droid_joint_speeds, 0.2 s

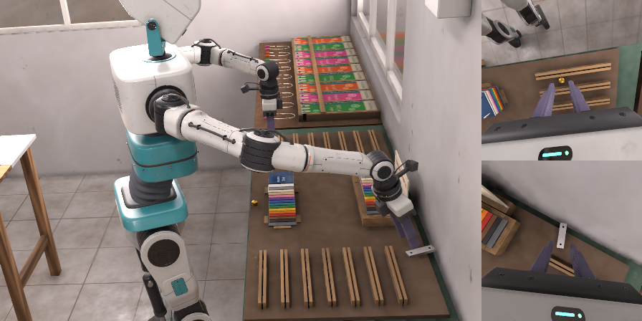R joints 85 64 -104 60 -80 52 -6, 587 -550 73, 38 0 -93, 1 -100 0, 44. L joints 77 39 -87 101 79 -87 -138, 456 165 79, 0 0 -100, 34 94 0, 36. Torso joints 407. Base. Camera -174 -1738 1039, 23 86 -46, 95 -29 -7

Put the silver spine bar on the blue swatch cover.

[-0.30, -0.33, 0.08, -0.53, 0.22, -0.16, -0.27, 0.66, -0.20, -0.08, -0.09, -0.16, -0.19, 0.20, -0.05, 0.72, 0.000, 0.000, 0.000, 0.00]
